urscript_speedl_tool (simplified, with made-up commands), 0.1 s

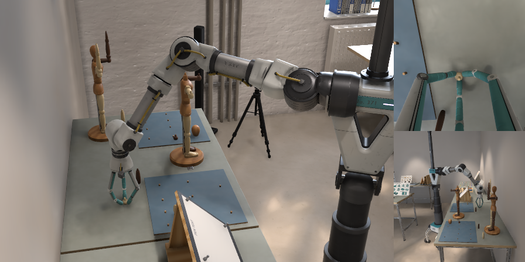R -276 1042 1407, 0 100 0, -93 0 38, 16, tips 0 -15 199, 12 7 199, -12 7 199. Base. Camera 1050, 0 47 88, 100 0 0

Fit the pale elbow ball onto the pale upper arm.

speedl(in_tool([0.009, -0.006, -0.056, -0.04, 0.01, -0.05]), a=5)
rq_move(254)
set_thumb([0.000, 0.000, 0.000])
set_index([0.000, 0.000, 0.000])
set_middle([0.000, 0.000, 0.000])
set_base([0.000, 0.000, 0.00])
